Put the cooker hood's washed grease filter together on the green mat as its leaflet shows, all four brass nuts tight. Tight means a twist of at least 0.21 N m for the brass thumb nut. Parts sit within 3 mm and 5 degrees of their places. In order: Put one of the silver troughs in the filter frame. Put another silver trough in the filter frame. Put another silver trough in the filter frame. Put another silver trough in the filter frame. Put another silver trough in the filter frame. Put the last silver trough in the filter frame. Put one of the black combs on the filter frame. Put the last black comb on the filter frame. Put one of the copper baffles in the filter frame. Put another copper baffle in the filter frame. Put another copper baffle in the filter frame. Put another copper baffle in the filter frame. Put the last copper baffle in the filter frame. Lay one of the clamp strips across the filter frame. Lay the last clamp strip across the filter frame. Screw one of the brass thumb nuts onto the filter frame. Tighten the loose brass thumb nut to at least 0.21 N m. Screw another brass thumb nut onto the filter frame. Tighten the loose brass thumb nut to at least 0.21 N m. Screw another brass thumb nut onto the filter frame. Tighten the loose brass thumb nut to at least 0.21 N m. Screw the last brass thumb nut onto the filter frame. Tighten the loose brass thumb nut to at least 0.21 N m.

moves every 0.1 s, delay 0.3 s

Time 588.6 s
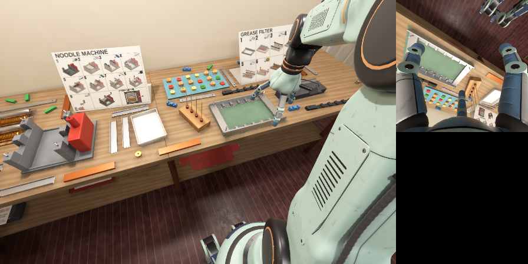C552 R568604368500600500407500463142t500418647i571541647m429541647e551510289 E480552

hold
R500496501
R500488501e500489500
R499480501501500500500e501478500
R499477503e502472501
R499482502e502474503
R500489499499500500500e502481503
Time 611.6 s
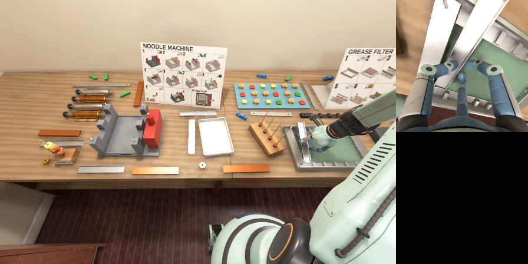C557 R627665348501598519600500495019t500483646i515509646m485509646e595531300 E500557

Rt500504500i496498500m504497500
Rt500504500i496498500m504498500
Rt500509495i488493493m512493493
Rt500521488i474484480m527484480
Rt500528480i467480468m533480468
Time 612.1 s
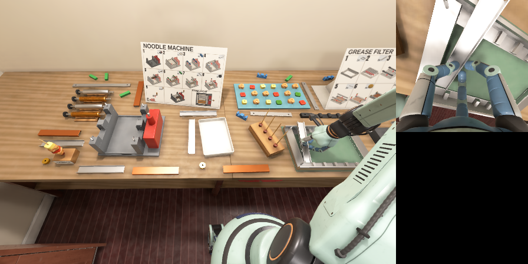C557 R627665348501598519600500495012t500486646i512507646m488507647e595531300 E500557

Rt500525483i471482473m529482472
Rt500524484i472483474m528483474
Rt500522485i474484476m527484475
R500499501i474484477m526484477
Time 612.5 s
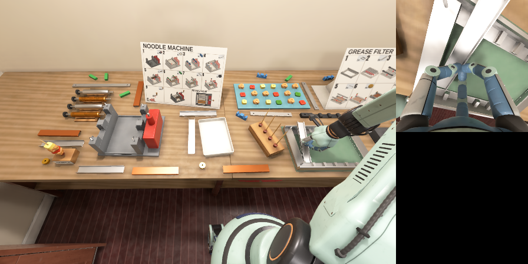C557 R627666348501598519600500495000t500492644i505504643m495504644e595532300 E500557

R500497501t500521486i475485478m525484477
R500494500m525485478
R500490499t500520487i476485479m524485478
R500484499m524485479
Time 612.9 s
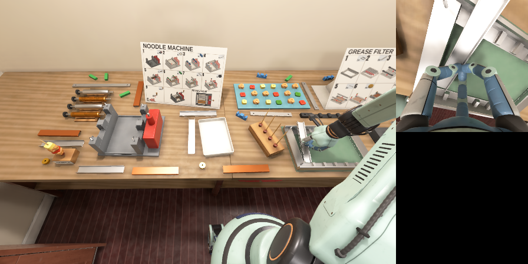C557 R627665348501598519600500495000t500492644i505504643m495504644e595531300 E500557

R500477500
R500473500
R500472500
R500477500i477485480
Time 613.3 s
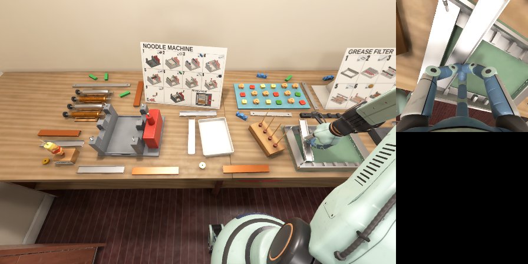C557 R627660348501598519600500495000t500492644i505504643m495504644e593529298 E500557

R500489500
hold
hold
hold
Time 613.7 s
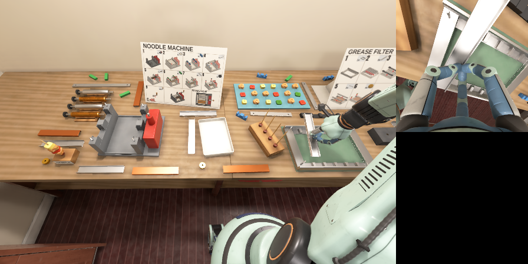C557 R627649348501598519600499495000t500492644i505504643m495504644e589523293 E500557

hold
R496507498494497500500
R492515497488495500500
R494522498487496500500
R497524499489497500500m523485480
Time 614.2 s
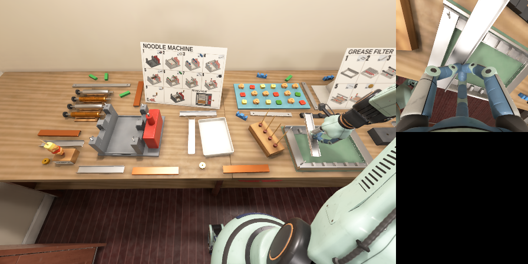C557 R627649348501598519600500495000t500492644i505504643m495504644e589523292 E500557

R500516499493498500500
R500505500498499500500
hold
hold
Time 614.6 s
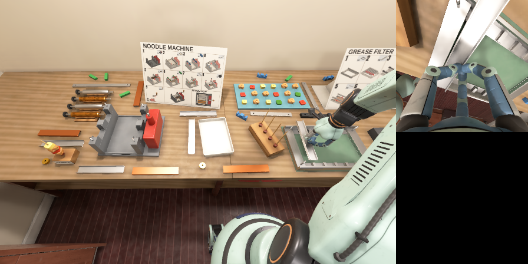C557 R625658346501600502600499501000t500492644i505504643m495504644e590529300 E500557

R500501495
R500502491500499499500
R500502491
R500503494500500499500
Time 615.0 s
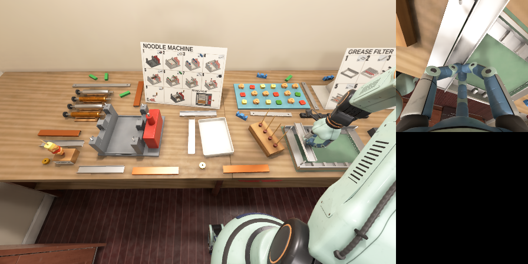C557 R625659346501600500600499502000t500492644i505504643m495504644e591530301 E500557

R500507496500500499500t500519488
R500512499
R500513500
R500512500i477486480
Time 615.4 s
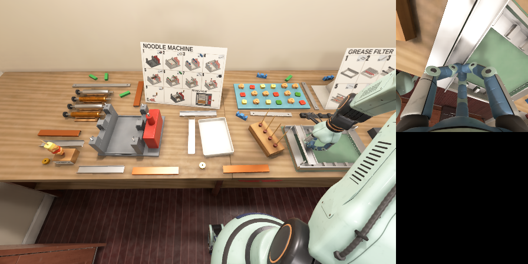C557 R625660343502600500600498503000t500492644i505504643m495504644e591529300 E500557

R500510500
R500507500
R500505500
R500503500
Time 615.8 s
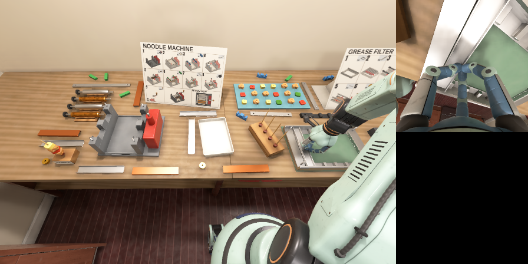C557 R625665343503600500600497503000t500492644i505504643m495504644e592532302 E500557

hold
R500500500
hold
hold
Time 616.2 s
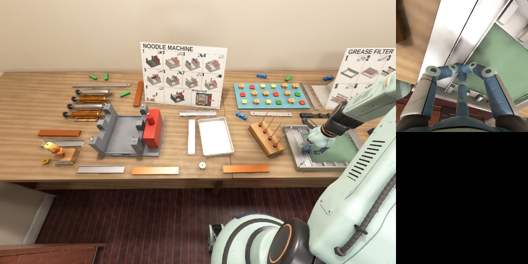C557 R625668343503600500600497503000t500492644i505504643m495504644e593534304 E500557

Rt500510494i488492491m513492491
Rt500500501i499500500m501500500
Rt500498500i502501500m498501500
Rt500496500i503502500m497501500
Rt500497499i502501499m498501499
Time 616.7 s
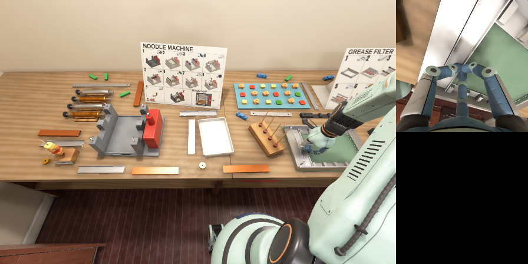C557 R625668343503600500600497503000t500491644i506504644m495504644e593534304 E500557

hold
hold
Rt500501500
hold
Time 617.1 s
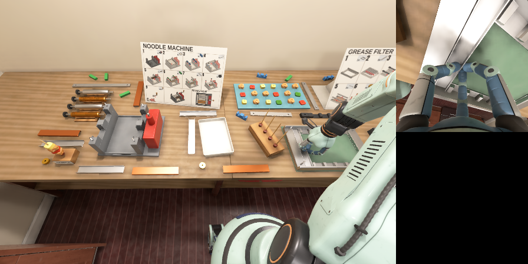C557 R625668343503600500600497503006t500488644i508506644m492506644e593534304 E500557

hold
R500499500
R500498500
R500495500t500499500i501500500m498500500
R500491500t500497502i504501502m496501502
R500482500t500496502i505502502m495502502
R500472500i504502502m496502502
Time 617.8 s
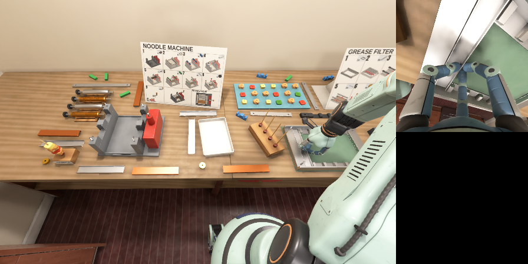C557 R625667343503600500600497503006t500488644i509506643m491506644e593533303 E500557

R500468500t500497501i503501502
R500472500m498501501
R500482500
R500493500
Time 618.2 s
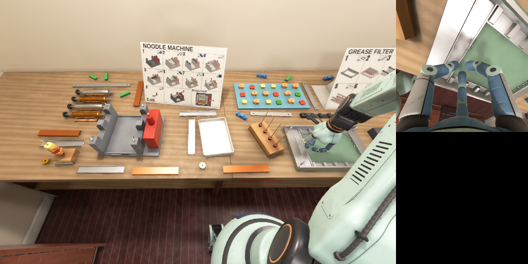C557 R625660343503600500600497503014t500485646i513508645m487508646e590529300 E500557

hold
hold
R492491494500493500500t500499500i501501500m499500500
R482481486500484500500
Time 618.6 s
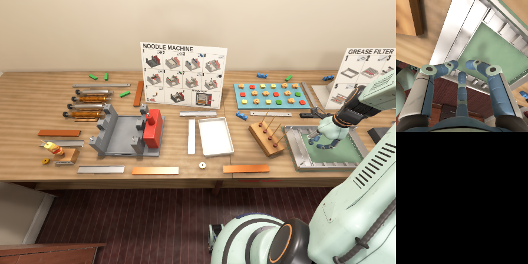C557 R625651343503600500600497503018t500483647i515508647m486509646e588525296 E500557

R471471479499476500500
R464466476499470501500
R459464476499467501500
R457466478498468501500
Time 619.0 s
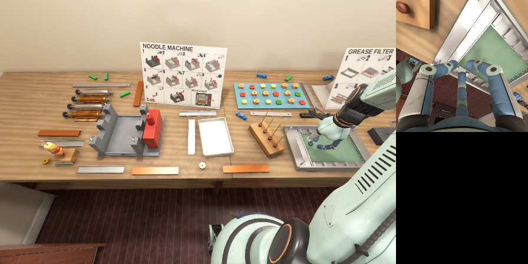C557 R621648340503600501599497515019t500482647i515509647m485509646e584521292 E500557

R453469481498467501500
R449473484498467501500
R446478488499467501500
R443483493499466501500
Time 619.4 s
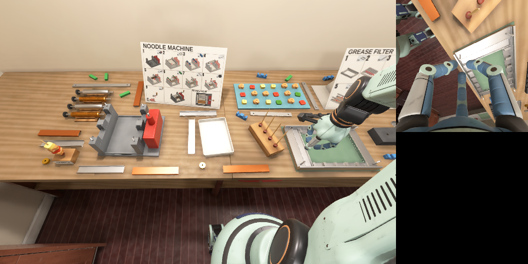C557 R605633329503600501582497558020t500482647i516509647m485509646e570509276 E500557

R442491500498467501500
R440497507498467501500
R440503512499467502500
R441507515499467502500
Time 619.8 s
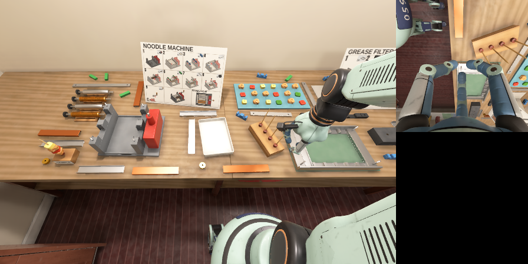C557 R582623323503600501544498590020t500482647i516509647m485509646e558504261 E500557

R443510518499467502500
R443512521499466502500
R445513522499467502500
R445515524500466502500
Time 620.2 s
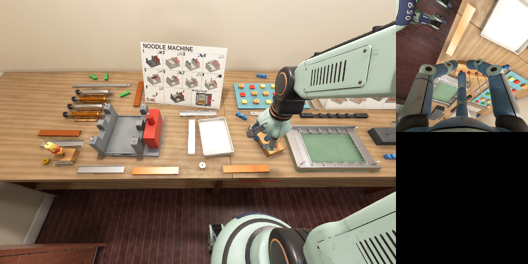C557 R557623327503600500497500600020t500482647i516509647m485509646e555504261 E500557

R446517526500467502500
R447519527500467502500
R448520528500466501500
R449520528500467501500
